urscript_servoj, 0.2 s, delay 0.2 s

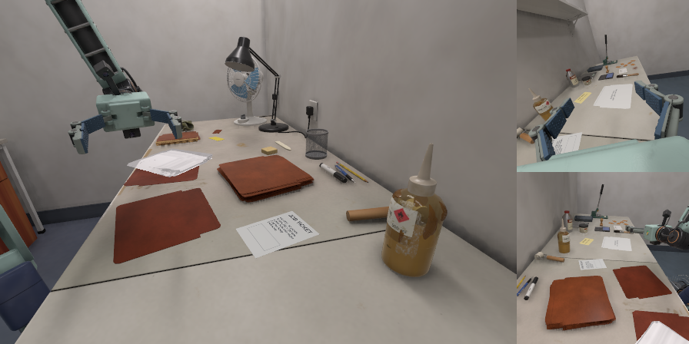R joints -87 56 -10 108 -65 79 -19, 364 304 234, 86 -48 -16, -49 -87 0, 129. Torso joints 404. Camera 751 92 330, -52 76 -39, 83 55 -5
servoj([-1.5135, 0.9806, -0.1791, 1.8850, -1.1428, 1.3825, -0.3252])
rq_move(17)
set_torso([0.404])

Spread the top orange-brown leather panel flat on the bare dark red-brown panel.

servoj([-1.5192, 0.8815, -0.1320, 1.9893, -1.3121, 1.2008, -0.3913])
rq_move(33)
